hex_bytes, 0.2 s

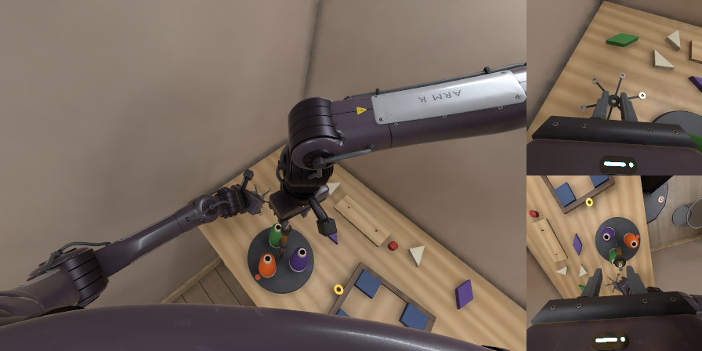R 70 519 241, 0 100 3, -87 2 -49, 44. L -18 756 431, 39 75 54, 81 0 -59, 20. Base. Camera 830, 0 82 57, 100 0 0

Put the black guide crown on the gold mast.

89B66E7FE89F73441A9A191686C67679180287AFFF800800800
